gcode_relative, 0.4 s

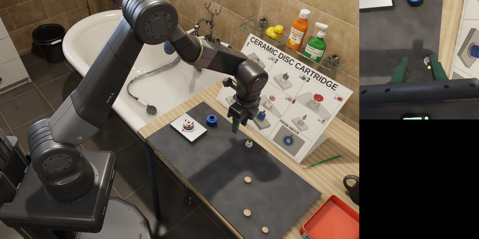R 595 236 103, -1 0 -100, 67 74 -1, 40. Base. Camera 428 -449 903, -4 66 -75, 100 7 0

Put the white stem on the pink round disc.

G91 G1 X43.5 Y-10.1 Z-31.3
